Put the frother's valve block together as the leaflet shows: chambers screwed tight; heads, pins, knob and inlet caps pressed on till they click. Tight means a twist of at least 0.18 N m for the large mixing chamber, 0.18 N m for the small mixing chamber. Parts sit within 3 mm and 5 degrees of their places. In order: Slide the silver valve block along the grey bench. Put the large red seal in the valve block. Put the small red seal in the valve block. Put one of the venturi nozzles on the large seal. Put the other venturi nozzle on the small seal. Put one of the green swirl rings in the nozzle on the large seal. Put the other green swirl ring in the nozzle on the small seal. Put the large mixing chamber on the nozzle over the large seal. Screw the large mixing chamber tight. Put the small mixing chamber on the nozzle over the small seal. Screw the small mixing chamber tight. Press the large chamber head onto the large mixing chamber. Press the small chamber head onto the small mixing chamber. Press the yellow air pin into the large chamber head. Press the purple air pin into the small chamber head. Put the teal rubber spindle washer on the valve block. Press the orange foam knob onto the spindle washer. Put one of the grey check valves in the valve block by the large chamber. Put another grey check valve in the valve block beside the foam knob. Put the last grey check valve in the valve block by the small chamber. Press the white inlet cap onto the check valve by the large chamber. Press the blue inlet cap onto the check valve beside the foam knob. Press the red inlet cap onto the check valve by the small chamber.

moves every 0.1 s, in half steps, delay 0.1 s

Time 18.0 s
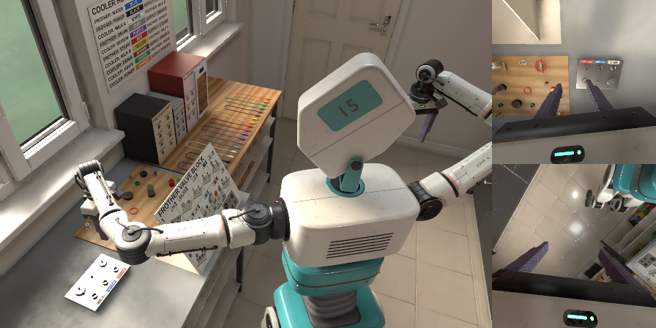C541 R641690504500600500402500480128e690642450 L390749449500600500480500402061e436687390

L496496515
hold
hold
hold
hold
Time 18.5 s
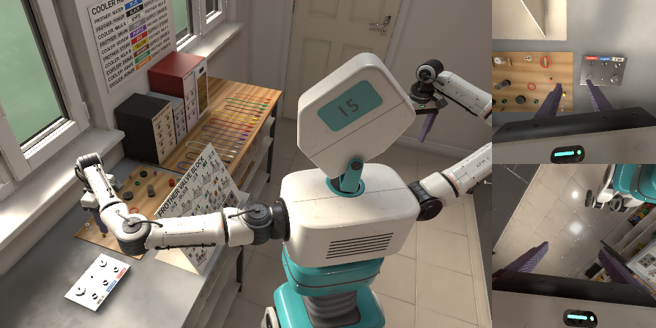C541 R641690504500600500402500480128e690642450 L389747453500600500481500402061e435686394

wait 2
B503500500
B512500500
B524500500
L499502504500500500500 B537500500
B547500500
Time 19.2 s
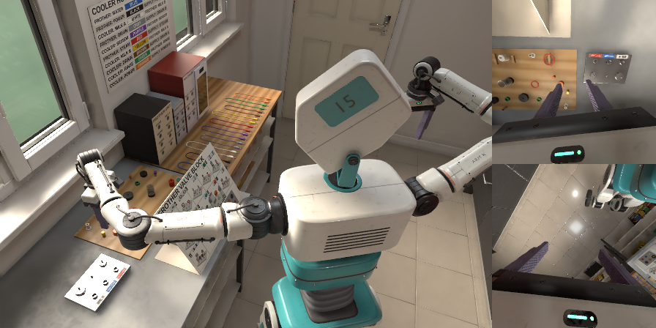C541 R640690511500600500402500480128e689642455 L388747460500600500481500402061e434686399

B554500501
B559500501
B562500500
B561500500
B558500500
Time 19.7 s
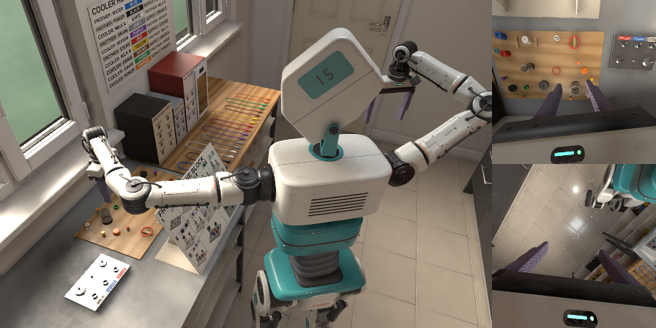C541 R633690543500600500402500480128e683642485 L381747491500600500481500402061e428686429

B552500500
B544500500
B534500500
B522500500
B509500500
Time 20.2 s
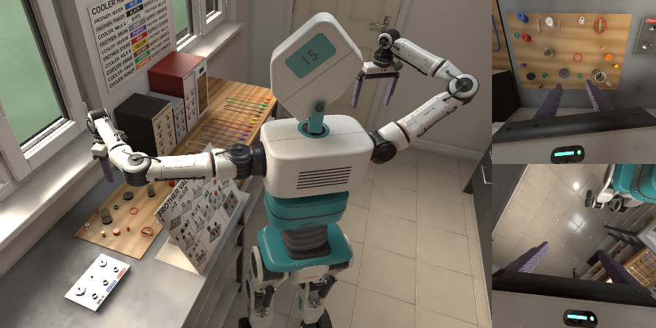C541 R628690568500600500402500480128e677642512 L376748516500600500481500402061e422686456

hold
hold
hold
hold
L500500502
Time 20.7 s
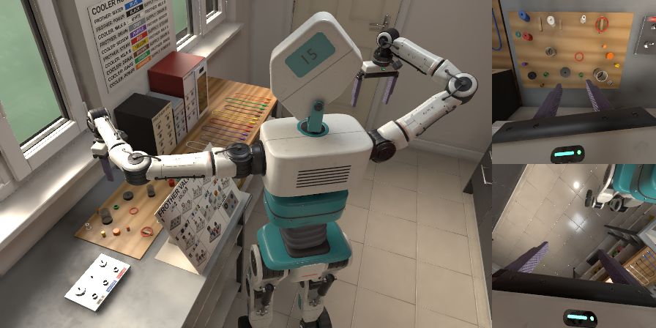C541 R628690568500600500402500480128e677642514 L376747516500600500481500402061e422686457

hold
hold
L509506489500504500500
L519514477500508500500
L524518471500518500500
L526518468500530500500
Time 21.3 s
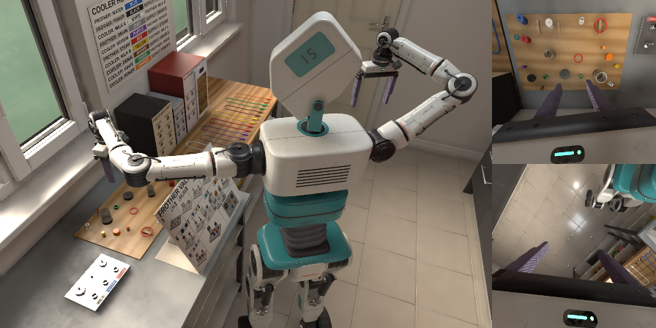C541 R628690568500600500402500480128e677642514 L378749514500600500478500402061e423687454

L526520468500534500500
L526520468500534498500
L526518470500534498500
L526518470500534500500
L526518470500536500500
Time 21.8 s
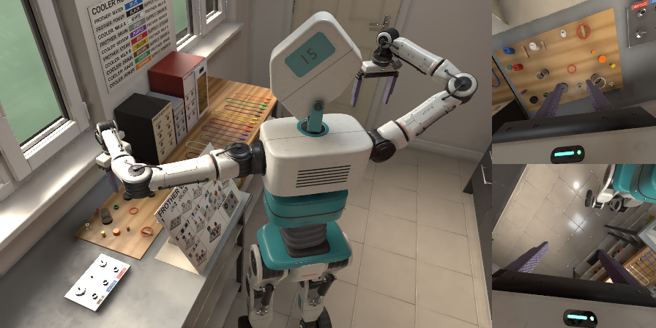C541 R628690568500600500402500480128e677642514 L385754506500600500449500414061e426687443

L526518468500536498500
L526520468500534498500e514504466
L526520468500534500500e516504466
L526518468500536500500e516502466
L526518468500536498500e516500468
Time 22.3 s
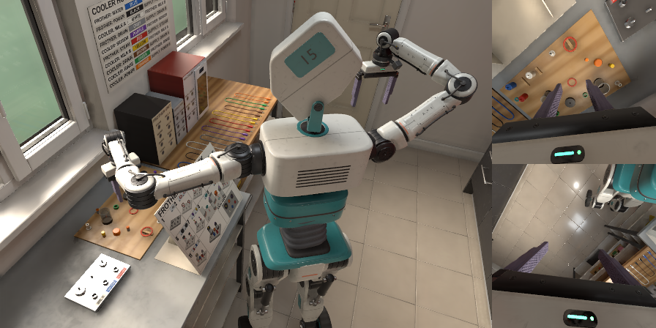C541 R628690568500600500402500480128e677642514 L393760497500600500423500436061e431687432

L524518469500534498500e518498469
L524518471500534500500e520498467
L526520468500536500500e520500469
L526520470500536500500e520500471
L526520470500534500500e522498471
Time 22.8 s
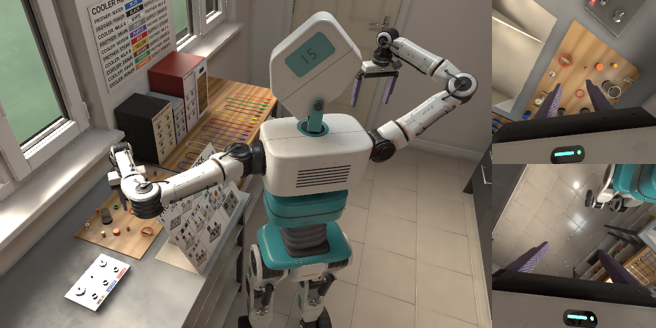C541 R628690568500600500402500480128e677642514 L400765488500600500406500467061e437687424

L526520470500534500500e522500471
L524522471500534498500
L521526473500534498500
L519532475500534500500
L516536482500534500500
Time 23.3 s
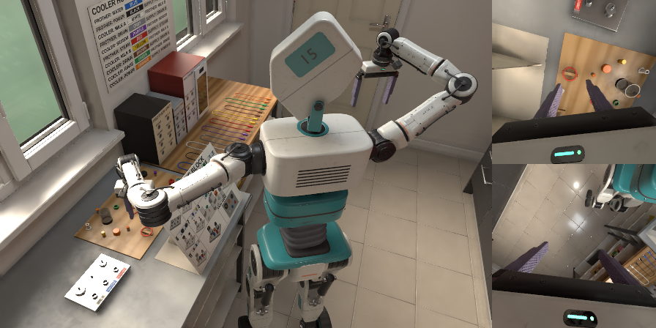C541 R628690568500600500402500480128e677642514 L407771480500600500400500500061e443686417

L513540488500534500500
L507540493500530500500
L501534496500518500500e494508503
L500526498e494508503
L500514500e498506502
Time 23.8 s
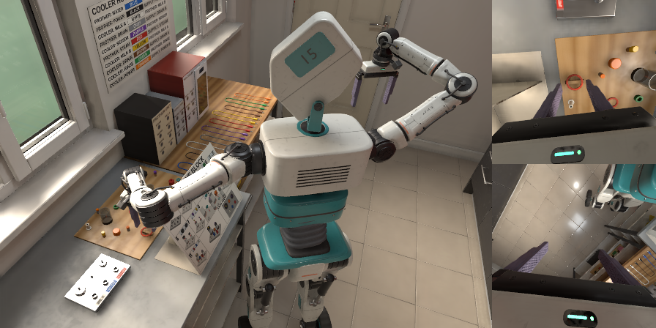C541 R628690568500600500402500480128e677642514 L410782477500600500404500528061e443686416

hold
hold
hold
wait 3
L500514500
L498524500
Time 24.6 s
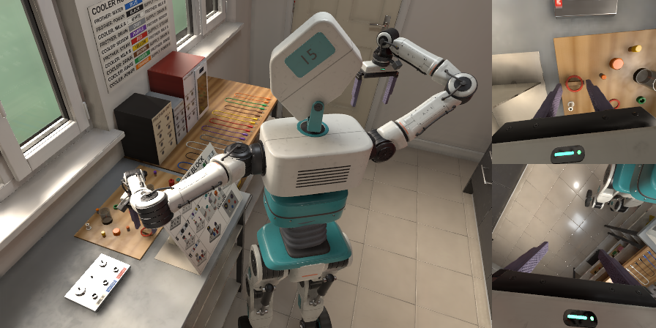C541 R628690568500600500402500480128e677642514 L410783477500600500404500528061e443687416

L496518501
hold
L502502500
L502500500500500500483
L500500500
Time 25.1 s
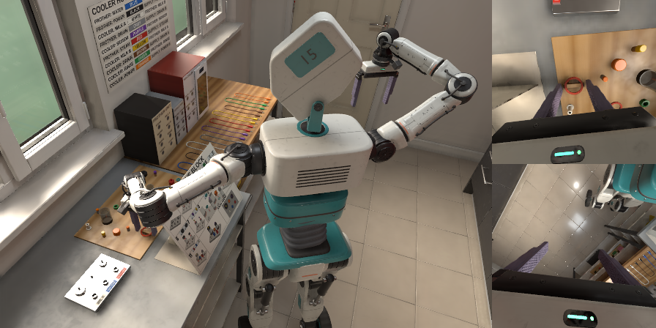C541 R628690568500600500402500480128e677642514 L409787477500600500404500528061e442688418

hold
hold
hold
hold
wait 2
L498484498500498500490
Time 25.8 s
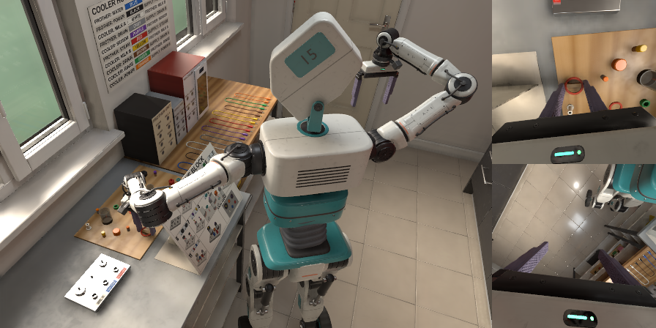C541 R628690568500600500402500480128e677642514 L409787477500600500404500528047e442687418

L495468491500492500500
L482466468500480500500
L465472446500468500500e527500472
L457482433500464500500e527502476
L455490429500464500500e522500481
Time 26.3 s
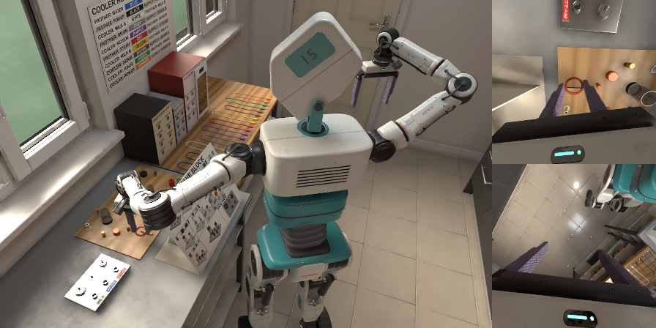C541 R628690568500600500402500480128e677642514 L405780471500600500401500513047e446686413

L453492429500464500500e516502486
L455492431500464500500e513502490
L455492429498464500500e509502493
L453492429498462502500
L453492429498462502500
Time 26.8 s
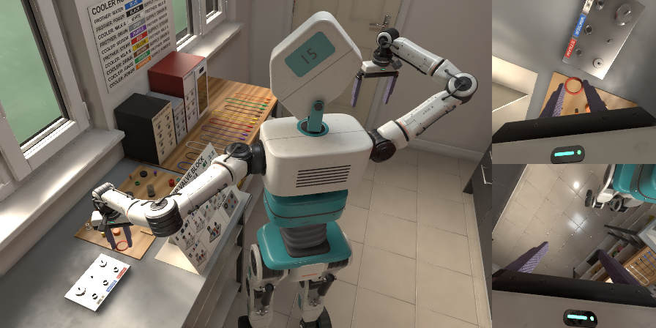C541 R628690568500600500402500480128e677642514 L393778451501600501402501478047e451687409

L455492429498464500500
L455492429500464500500
L453492429500464500500
L453492431498464500500
L455494431498464502500
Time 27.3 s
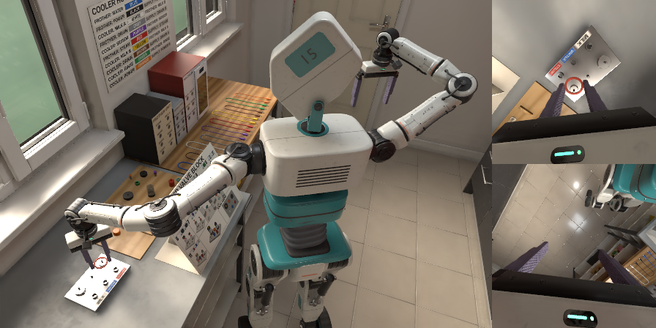C541 R628690568500600500402500480128e677642514 L380775431501600501417501445047e449688411

L455498429498464502500
L457504433498464500500
L468522454498470500500
L483542476498476502500
L493540491498486502500
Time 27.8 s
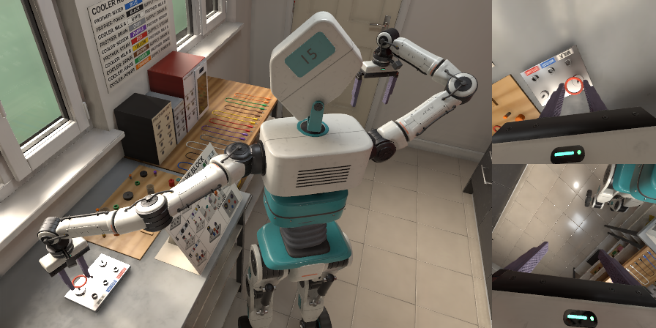C541 R628690568500600500402500480128e677642514 L369777413501600501439502420047e441693419

L498526496
L500512500498500500500
hold
hold
hold
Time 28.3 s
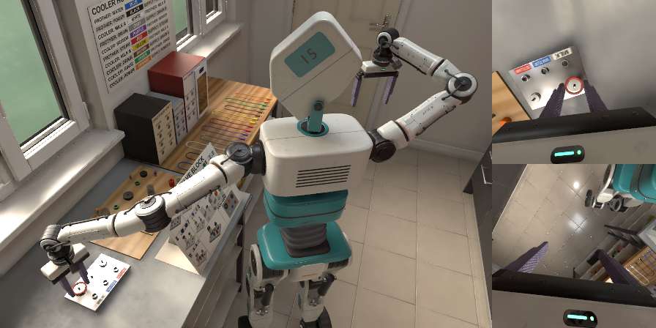C541 R628690568500600500402500480128e677642514 L368783412500600500444500417047e440696421

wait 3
L500500498
L498502498
L498506500
L498508500
L500510500
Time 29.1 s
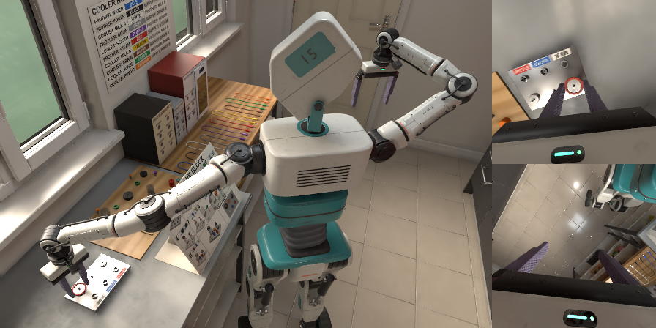C541 R628690568500600500402500480128e677642514 L368783412500600500445500417047e440697421

L500512500
L500512500
L500510500
L500508500
L500506500
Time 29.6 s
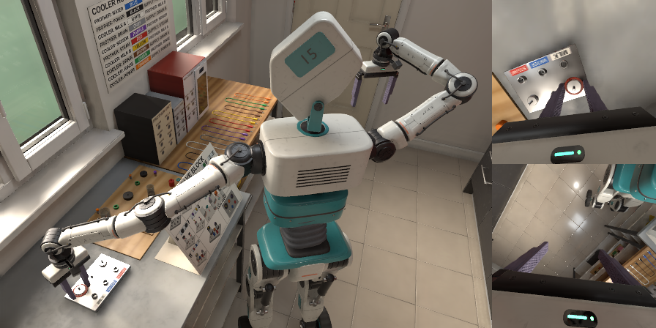C541 R628690568500600500402500480128e677642514 L367786412500600500444500417047e439699422

hold
hold
L500502500500500500514
L500502500500500500511
hold
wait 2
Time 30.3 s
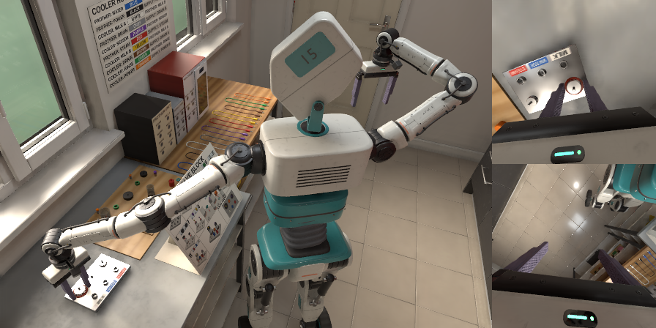C541 R628690568500600500402500480128e677642514 L368787412500600500444500417056e439699422

hold
L500494500
L500478502
L504460512
L509444537
L516444564500500500503
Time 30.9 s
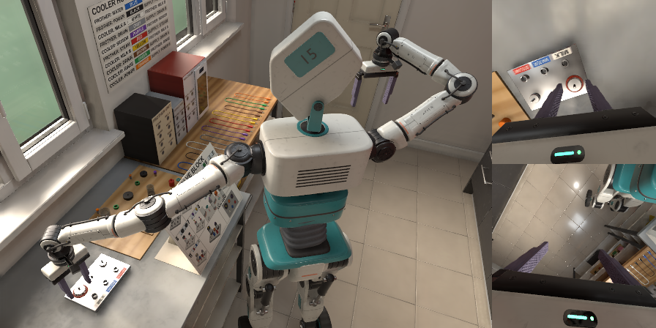C541 R628690568500600500402500480128e677642514 L368782413500600500444500417057e440696420

L521462586
L525484598502500500497
L523498604
L526502606502500498492
L526502606
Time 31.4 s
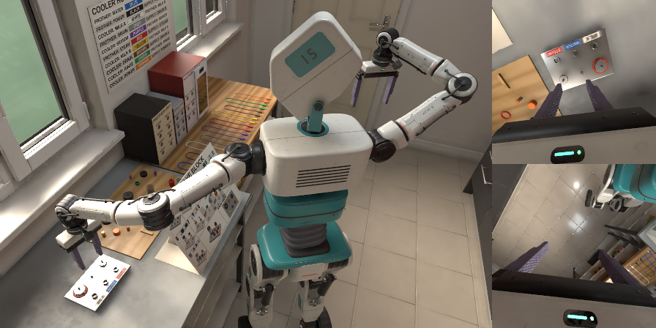C541 R628690568500600500402500480128e677642514 L373774437499600500444499417060e444688416

L525502604
L525504604500502500500
L526504606
L525502604
L525502604502500500503e469506540
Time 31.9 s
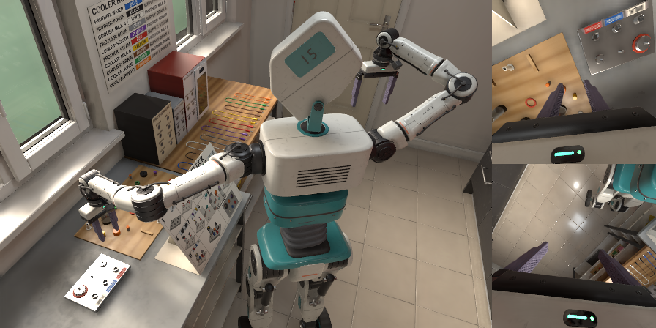C541 R628690568500600500402500480128e677642514 L380774466500600499444499417052e438686422

L525502604e470508548
L523502604e470506552
L523504602500502500495e469506558
L522510592
L517524566
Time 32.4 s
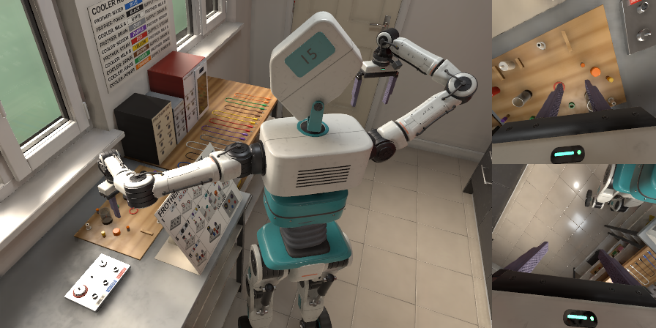C541 R628690568500600500402500480128e677642514 L387775495500600499443499418055e429687436

L511536541502500500505
L504534518
L500524502
L500512500
hold
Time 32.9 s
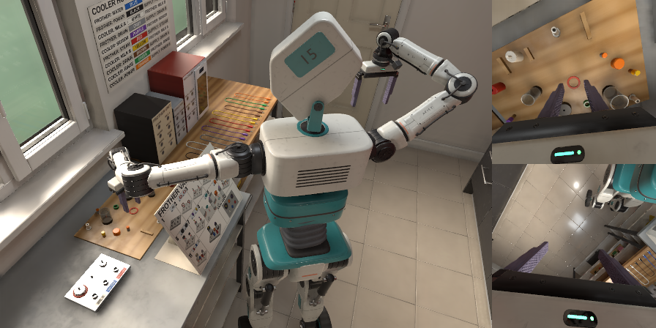C541 R628690568500600500402500480128e677642514 L389783505500600500443500418050e425688445

L500500500
hold
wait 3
L500516500
L500530500
L500526502
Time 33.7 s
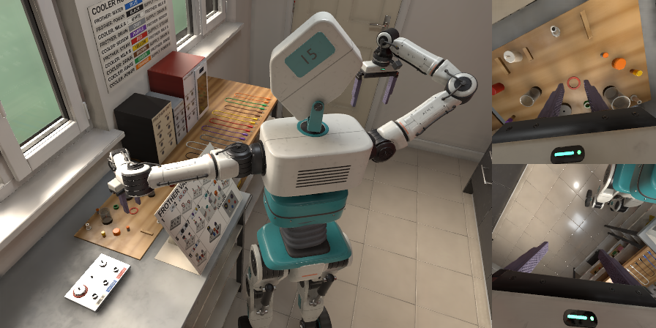C541 R628690568500600500402500480128e677642514 L390785505500600500443500418050e425688446

L500516500
L500510500
hold
hold
L500500500500500500483
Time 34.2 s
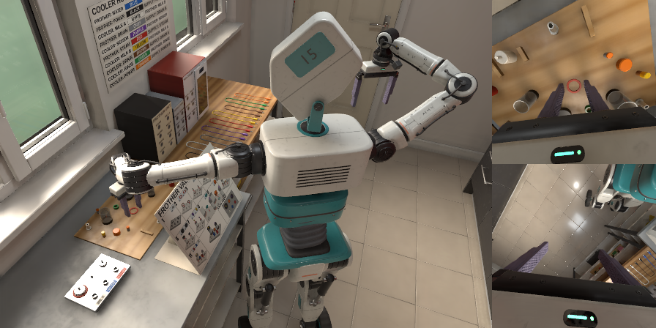C541 R628690568500600500402500480128e677642514 L389789506500600500443500418050e424688448

hold
hold
hold
hold
hold
L499484496500500500490
